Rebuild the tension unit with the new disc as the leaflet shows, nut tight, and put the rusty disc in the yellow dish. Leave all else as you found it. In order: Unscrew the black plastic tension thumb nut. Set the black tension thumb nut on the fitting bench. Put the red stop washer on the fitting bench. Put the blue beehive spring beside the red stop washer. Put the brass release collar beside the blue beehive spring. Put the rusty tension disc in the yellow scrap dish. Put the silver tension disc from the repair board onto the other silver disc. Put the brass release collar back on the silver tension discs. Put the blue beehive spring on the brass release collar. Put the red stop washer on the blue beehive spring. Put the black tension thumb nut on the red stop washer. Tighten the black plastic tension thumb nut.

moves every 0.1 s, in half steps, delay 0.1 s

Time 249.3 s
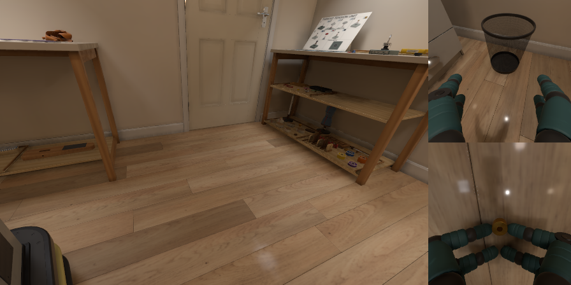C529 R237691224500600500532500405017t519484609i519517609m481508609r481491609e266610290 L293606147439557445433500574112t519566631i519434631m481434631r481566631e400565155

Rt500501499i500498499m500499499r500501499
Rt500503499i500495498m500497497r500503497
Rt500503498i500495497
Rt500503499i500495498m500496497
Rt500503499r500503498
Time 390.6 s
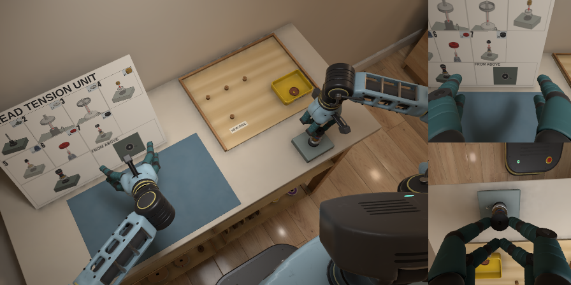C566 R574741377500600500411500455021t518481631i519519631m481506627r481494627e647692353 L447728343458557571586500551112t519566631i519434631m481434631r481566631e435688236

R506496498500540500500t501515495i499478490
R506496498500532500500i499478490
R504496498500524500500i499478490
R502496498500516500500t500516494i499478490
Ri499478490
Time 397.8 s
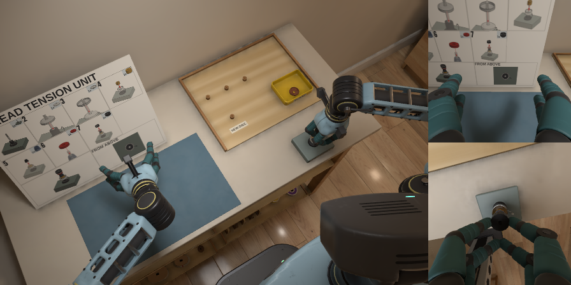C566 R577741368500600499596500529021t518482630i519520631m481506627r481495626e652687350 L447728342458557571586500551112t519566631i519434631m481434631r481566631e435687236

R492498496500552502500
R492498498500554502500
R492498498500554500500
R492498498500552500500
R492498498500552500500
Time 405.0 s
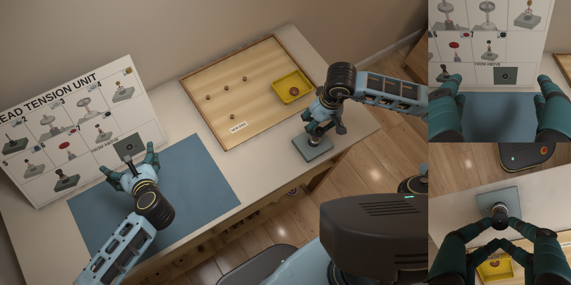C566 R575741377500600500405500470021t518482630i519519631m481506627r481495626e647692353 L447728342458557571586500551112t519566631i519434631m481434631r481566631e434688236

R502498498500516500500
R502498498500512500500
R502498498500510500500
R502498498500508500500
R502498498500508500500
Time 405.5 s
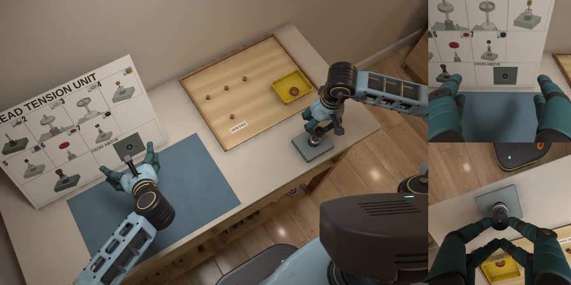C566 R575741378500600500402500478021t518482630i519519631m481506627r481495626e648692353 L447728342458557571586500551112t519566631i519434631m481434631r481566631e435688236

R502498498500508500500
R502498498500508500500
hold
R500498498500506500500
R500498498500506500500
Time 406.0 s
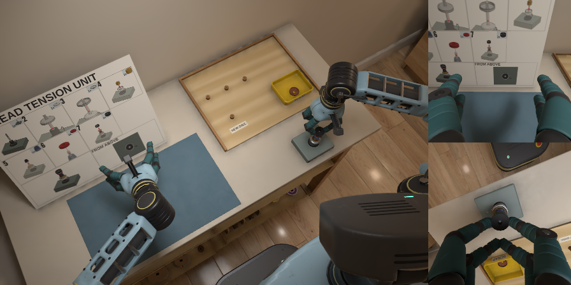C566 R576741378500600500402500482021t518482630i519520631m481506627r481495626e648692353 L447728342458557571586500551112t519566631i519434631m481434631r481566631e435688236

R500498498500506500500
R500498498500508500500
R500498498500508500500
hold
hold
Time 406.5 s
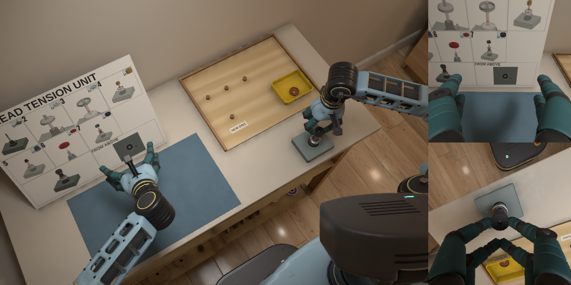C566 R576741378500600500401500486021t518482631i519519631m481506627r481495626e648692353 L447728342458557571586500551112t519566631i519434631m481434631r481566631e434688236

R500498498500500500500
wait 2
Ri499471487
Ri499471487
Rt501518492i499472487m500486492r500514492
Rt500509497i499486495m500493497r500507497
Rt500499500i500501500m500501500r500499500
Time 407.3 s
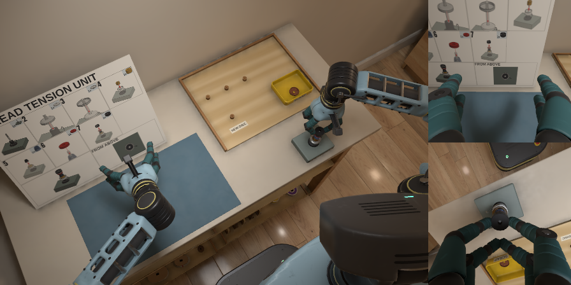C566 R576741378500600500401500485021t518482630i519520631m481506627r481495626e648692353 L447728342458557571586500551112t519566631i519434631m481434631r481566631e434688236

Rt500498500i500502500m500502500r500498500
Rt500496500i500504500m500504500r500496500
Rt501494500i500506500m500511502r500489502
Rt501494500i500505500m500513503r500486503
Rt501498500i500501500m500512503r500487503
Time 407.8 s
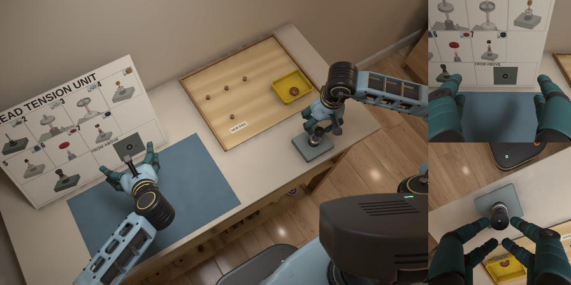C566 R576741378500600500401500486033t518476631i519525631m481513628r481487628e648692353 L447728342458557571586500551112t519566631i519434631m481434631r481566631e434688236

Rm500508502r500491502
Rm500505501
Rm500503501r500497501
R500500498500492500500m500502501
R498500498500480500500
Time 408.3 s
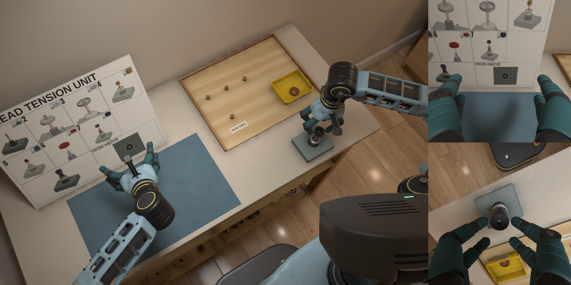C566 R576741378500600500401500486034t519475631i519525631m481524631r481476631e648692353 L447728342458557571586500551112t519566631i519434631m481434631r481566631e434688236

R494500498500460500500m500501500
R492498496500442500500
R488498492502420500500
R486498490502400502500
R486498486502386502500
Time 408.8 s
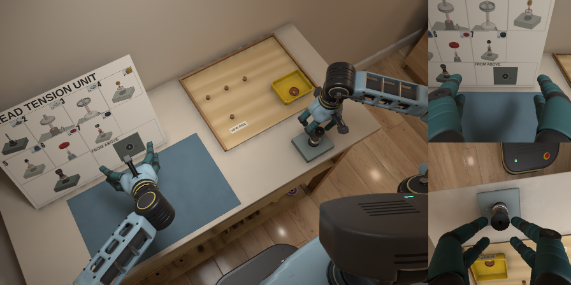C566 R574741377500600500411500454034t519475631i519525631m481525631r481476631e647692353 L447728342458557571586500551112t519566631i519434631m481434631r481566631e434688236

R486498484500378500500
R488498482500374500500
R490498480500372500500
R494500480500380500500
R498500480500394500500
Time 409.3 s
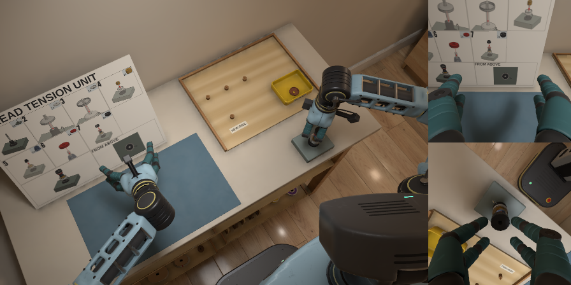C566 R572741374500600500473500404034t519475631i519525631m481525631r481476631e645693354 L447728342458557571586500551112t519566631i519434631m481434631r481566631e435688236

R500500482500412500500
R502500486500432502500
R502500490500454502500
R502500494500474500500
hold
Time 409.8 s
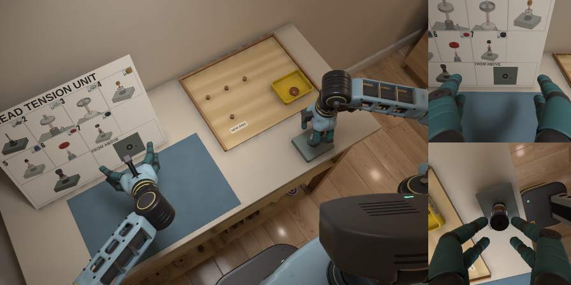C566 R571741371499600499524500403034t519475631i519525631m481525631r481476631e646693354 L447728342458557571586500551112t519566631i519434631m481434631r481566631e434688236

hold
hold
hold
Rt500506500i500493500m500493500r500504500
Rt500510500i500490500m500490500
Rt500504500i500495500m500495500r500504500
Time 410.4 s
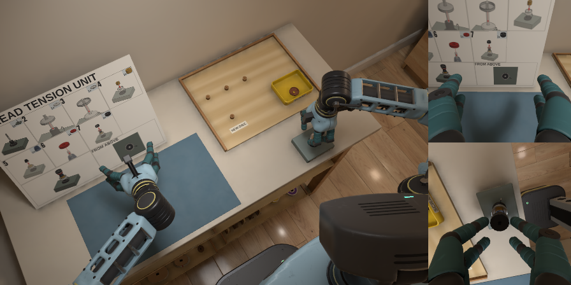C566 R571741371500600499527499404028t519478631i519522631m481522631r481477631e646693354 L447728342458557571586500551112t519566631i519434631m481434631r481566631e434688236

Rt500499500i500500499m500495500r500504500
Ri500500499r500504500
Rr500504500
Rt500505499i500493498m500494498r500505498
Rt500513496i500481494m500483493r500516494
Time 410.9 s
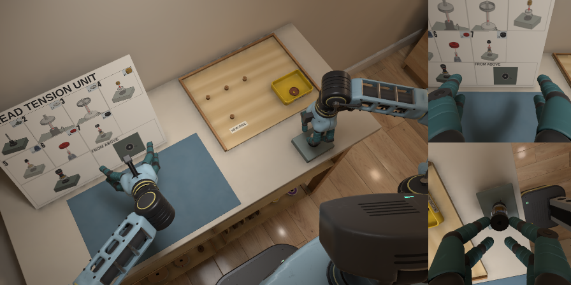C566 R571741371500600499527499404026t519479631i519521631m481515631r481483631e646693354 L447728342458557571586500551112t519566631i519434631m481434631r481566631e434688236

Rt500519492i500471487m500474486r500525487
Rt500520491i500469484m500476486r500524487
Rt500521491i500468484
Rm500482489
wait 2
R500498498502502500500
R500498500502504500500
R500498500500506500500
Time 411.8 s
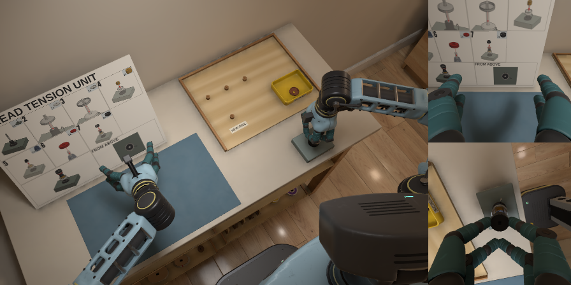C566 R571741371500600500526500404021t519482630i519519631m481504626r481493627e646693354 L447728342458557571586500551112t519566631i519434631m481434631r481566631e435688236

R500498500500510500500
R500498502500514500500
R500498502500516500500
R500498502500518500500
R500498500500518500500
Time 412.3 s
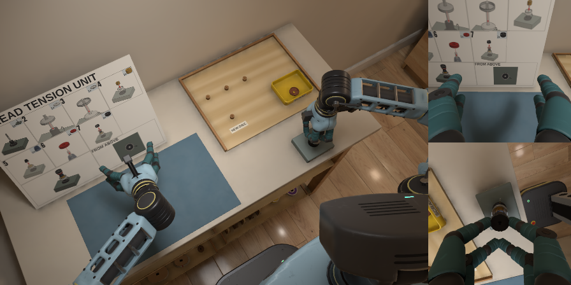C566 R571741372500600499519499402021t519482630i519519631m481504626r481493627e646693354 L447728342458557571586500551112t519566631i519434631m481434631r481566631e434688236

R500498500502518500500
R500498500502518500500
R500498502502520500500
R500498502500520500500
R500498502500516500500
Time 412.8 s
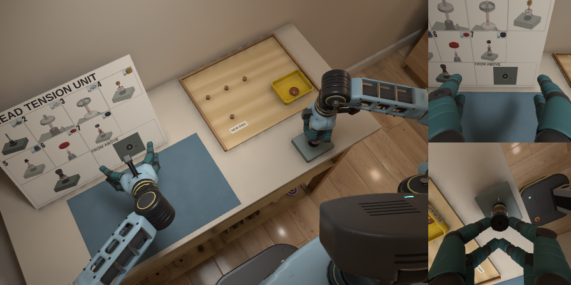C566 R571741372500600500507500400021t518482630i519519631m481504626r481493627e646693354 L447728342458557571586500551112t519566631i519434631m481434631r481566631e435688236

R500498500500512500500
R500498500500510500500
R500498500500508500500
R500498500500508500500
R500498500500508500500
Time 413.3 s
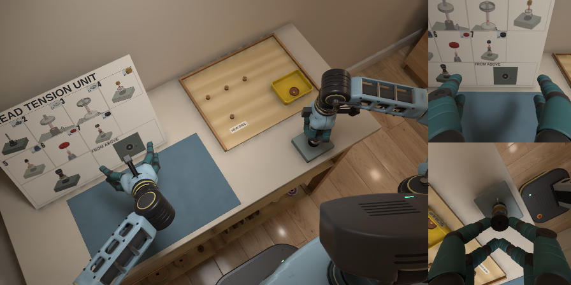C566 R571741373500600499500499400021t518482630i519519631m481504626r481493627e645693354 L447728342458557571586500551112t519566631i519434631m481434631r481566631e435688236

R500498500502508500500
R500498500502508500500
R500496500502508500500
R500496500500508500500
R500496500500508500500
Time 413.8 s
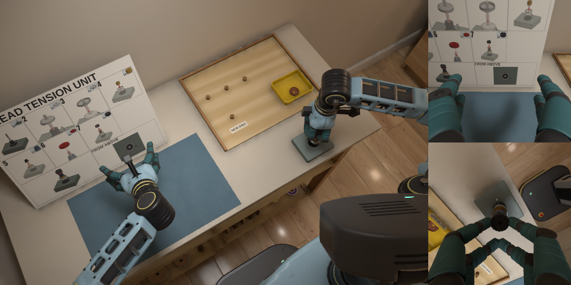C566 R571741373500600500496500400021t518482630i519519631m481504626r481493627e645693354 L447728342458557571586500551112t519566631i519434631m481434631r481566631e434688236

R500496500500508500500
R500496500500508500500t501520492i499467483
R500498500500508500500
R500498500500508500500
R500498500500508500500
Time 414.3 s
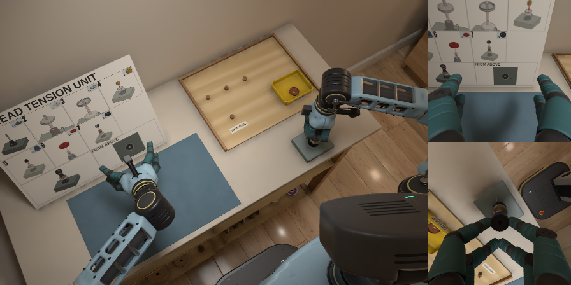C566 R571741373499600499492499400021t518482630i519519631m481504626r481493627e645693354 L447728342458557571586500551112t519566631i519434631m481434631r481566631e435688236

R498498500502508500500
R498498500502508500500i499467483
R500498500500508500500i499467483
R500498500500508500500i499467483
R500498500500508500500i498467483
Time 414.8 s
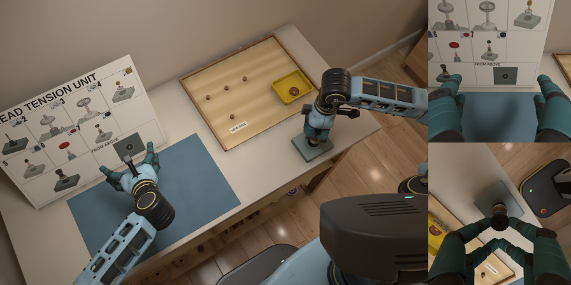C566 R571741373499600500488500401021t518482630i519519631m481504626r481493627e645694354 L447728342458557571586500551112t519566631i519434631m481434631r481566631e434688236

R500498500500508500500i498467483
R502498500500508500500i498467483
R502498500500508500500i498467483
R504498500500512500500i498467483
R504498500500514498500i498467483
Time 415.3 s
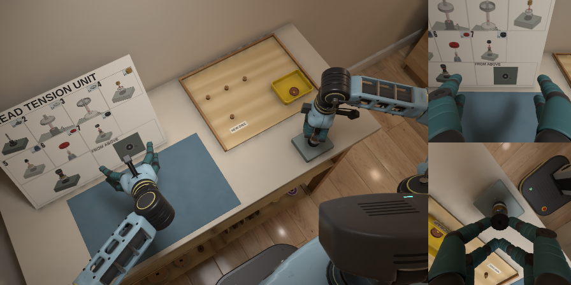C566 R571741374499600499483499401021t518482630i519519631m481504626r481493627e645694354 L447728342458557571586500551112t519566631i519434631m481434631r481566631e435688236

R504498500500516498500i498467483
R504498500500514498500i498467483
R504498500500512500500i498467483
Ri498467483
Ri498467483
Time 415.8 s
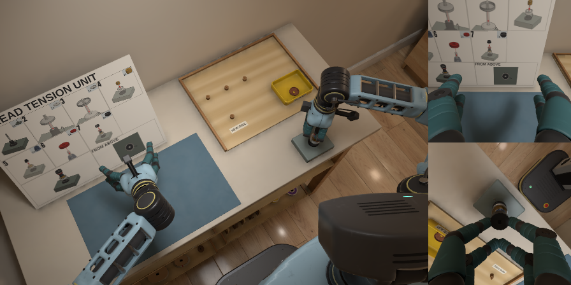C566 R571741374499600499475499403021t518482630i519519631m481504626r481493627e645694354 L447728342458557571586500551112t519566631i519434631m481434631r481566631e434688236

R504498498502504500500i498467483
Ri498468483
R504498498500504500500i498468483
Ri498468483
Ri498468483
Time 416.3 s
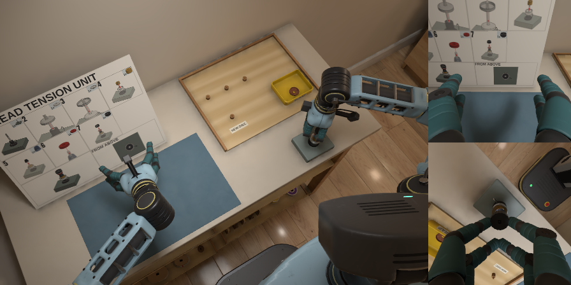C566 R571741374499600500474500404021t518482630i519519631m481504626r481493627e645694354 L447728342458557571586500551112t519566631i519434631m481434631r481566631e434688236

Ri498467483
Ri497467483
Ri497467483
Ri497467483
Rt501523490i497464479m500478486r500522486
Rt501525488i497461476m500476483r500525484
Ri497461475m500475483r500525483
Ri497461475r500526483
R502498498500504498500i497461475
R504498498500506498500i497461475
R504498500500510500500i497461475m500475482
R504498500500512500500i497461475
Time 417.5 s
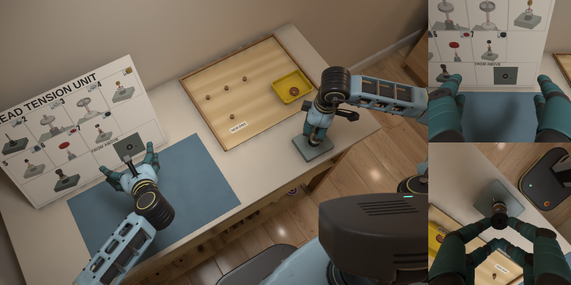C566 R571741374499600499472499404020t518482630i519518631m481503627r481494627e645694354 L447728342458557571586500551112t519566631i519434631m481434631r481566631e434688236

R504498500500514500500i497461475
R504498500500516500500i497461475
R504498500500516500500i497461475
R504498500500516500500i497461475
R504498500500516498500i497461475
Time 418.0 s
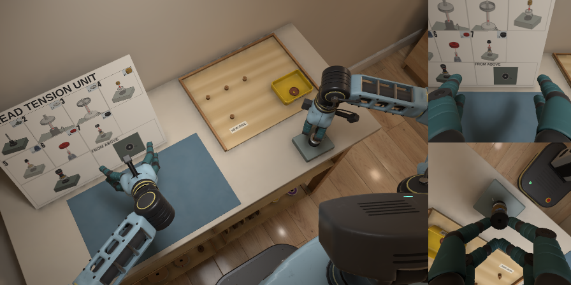C566 R571741375499600499465499406020t518482630i519518631m481503627r481494627e645694354 L447728342458557571586500551112t519566631i519434631m481434631r481566631e434688236

R504498500500518498500i497461475
R504498500500516498500i497461475
R506498500500516500500i497462476
R506498498500512500500i497462476
R506498498500510500500i497463476
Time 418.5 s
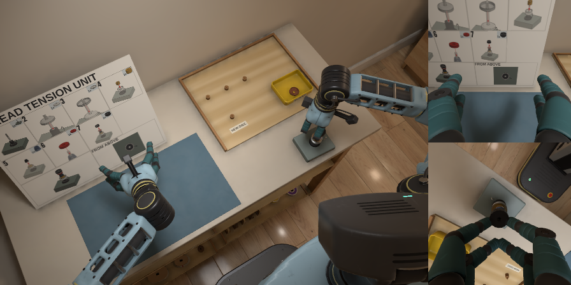C566 R571741375499600500455499411018t518482630i519517630m481503627r481494627e645694354 L447728343458557571586500551112t519566631i519434631m481434631r481566631e435688236

R506498498500508500500i497463476
Ri497463476
Ri497463476
Ri497463476
Ri497463476
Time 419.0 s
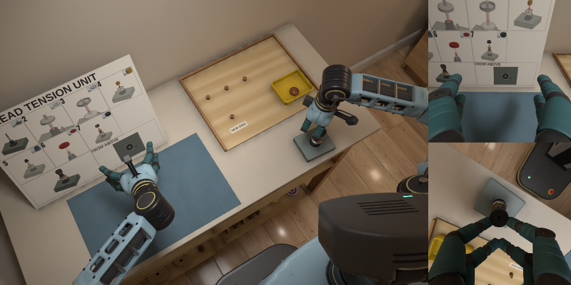C566 R572741376499600500451499413018t519483630i519516630m481503627r481494627e646694354 L447728342458557571586500551112t519566631i519434631m481434631r481566631e434688236

Ri497463476
Ri496463476
R502498498500500500500i496463476
Ri496463476
Ri496463476
Ri496463476
R502500498i496463476
Ri496463476
Ri496463476
Ri496463476
R502498498t501523489i498464478m500476483r500524484
Rt500512496i498481492m500488493r500513493
Rt500499500i500501500m500501500r500499500
Rt500498500i500502500m500502500r500498500
Rt500496500i500504500m500504500r500496500
Rt500492500i500508500m500515502r500488502
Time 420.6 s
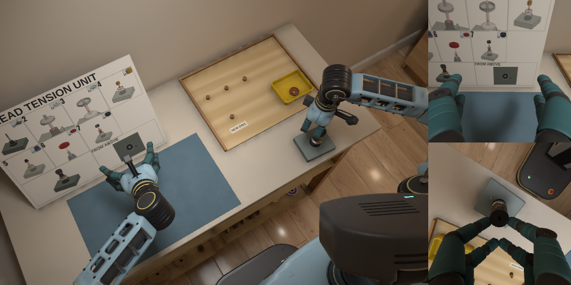C566 R572741376499600500451499413023t519480630i519519631m481506627r481491627e645694354 L447728342458557571586500551112t519566631i519434631m481434631r481566631e435688236

Rt500490500i500509500m500517503r500486503
Rt500496501i500505501m500515503r500487503
Rm500509502r500492502
Rm500506501r500495501
Rt500501500
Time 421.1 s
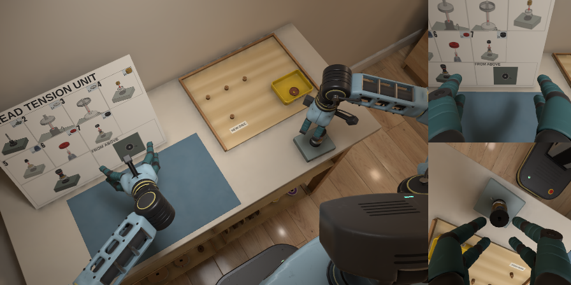C566 R572741376499600500451499413038t519473631i519527631m481524631r481476631e645694354 L447728342458557571586500551112t519566631i519434631m481434631r481566631e435688236

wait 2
R506498494r500499500
R510496490502498498500
R512494490
R512494492
R508496496500500498500
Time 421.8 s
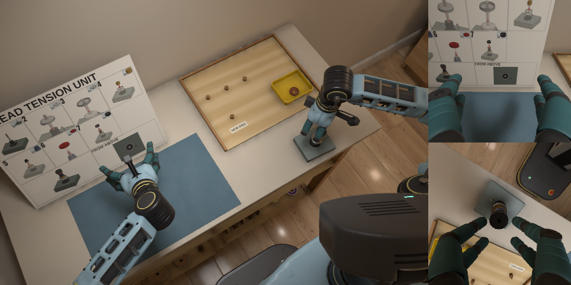C566 R573741375500600500451500413037t519473631i519527632m481526631r481474631e646693354 L447728342458557571586500551112t519566631i519434631m481434631r481566631e434688236

hold
R502498498
hold
hold
R500500498t500512500i500488499m500489500r500511500
Rt500505499i500491498m500493499r500507499
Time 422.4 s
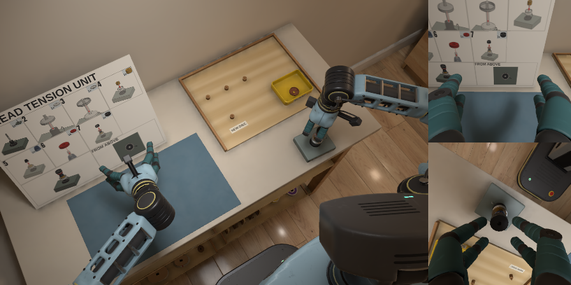C566 R574740374500600500451500413036t519474631i519527632m481526631r481474631e647693353 L447728342458557571586500551112t519566631i519434631m481434631r481566631e434688236

Rt500503500i500495500m500497500r500503500
Rm500496500r500504500
hold
hold
Rt500506498i500490497m500494498r500507498
Rt500515494i500478491m500483492r500518492
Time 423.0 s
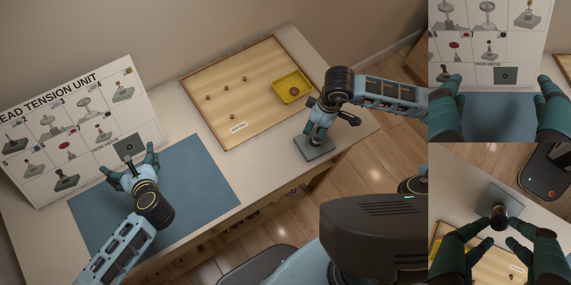C566 R574741374500600500451500413026t519478631i519520632m481517631r481483631e647693353 L447728342458557571586500551112t519566631i519434631m481434631r481566631e435688236

Rt500521491i500469484m500474486r500527486
Rt500521491i500469484m500478488
Rt500521491i500468483
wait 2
R500498498500502500500
hold
R500498500500506500500
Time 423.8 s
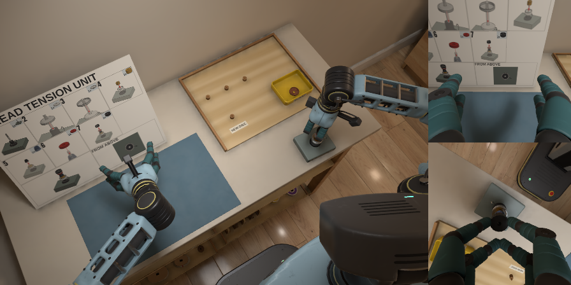C566 R574741375500600500451500413021t519481630i519518631m481506626r481495626e647693353 L447728342458557571586500551112t519566631i519434631m481434631r481566631e434688236

R500498500500508500500
R500498500500512500500
R500500500502512500500
R500500500502514500500
R500498502502514500500
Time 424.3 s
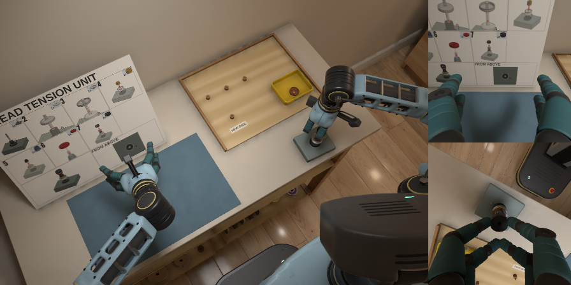C566 R574741375500600500446500416021t519481630i519518631m481506626r481495626e647693353 L447728342458557571586500551112t519566631i519434631m481434631r481566631e435688236

R502498502500516500500
R502498502500516500500
R502500502500516500500
R500500502500516500500
hold
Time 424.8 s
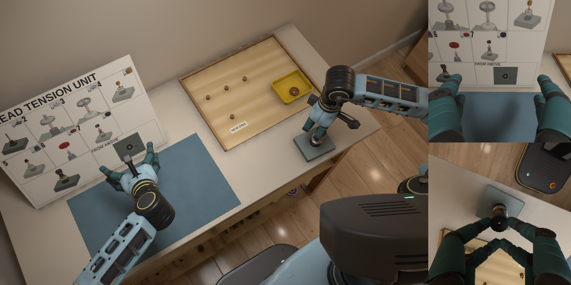C566 R574741375500600500438500421021t518481630i519518631m481506626r481495626e647693353 L447728342458557571586500551112t519566631i519434631m481434631r481566631e434688236

R500500502500510500500
R500500500502508500500
R500500500502508500500
hold
R500500500500506500500
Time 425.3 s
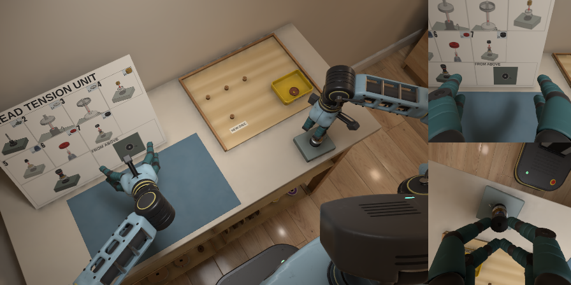C566 R574741375501600500434501425021t518481630i519518631m481506626r481495626e647693353 L447728342458557571586500551112t519566631i519434631m481434631r481566631e434688236

R500500502500506500500
R500500502500508500500
hold
R500500502502508500500
hold
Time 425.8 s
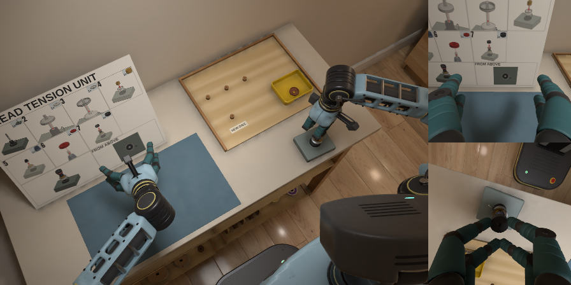C566 R575741375501600500431500427020t518481630i519518631m481506626r481495626e647693353 L447728342458557571586500551112t519566631i519434631m481434631r481566631e434688236

R498498502502506500500
R500500502500506500500
R500500502500506500500
R500500502500508500500
hold
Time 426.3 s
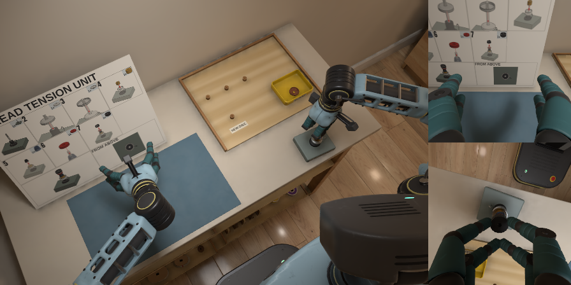C566 R575741375501600500429500429020t518481630i519518631m481506626r481495626e647693353 L447728342458557571586500551112t519566631i519434631m481434631r481566631e434688236

R500498500502508502500
hold
R502498502502508500500
R502500502502510500500
hold
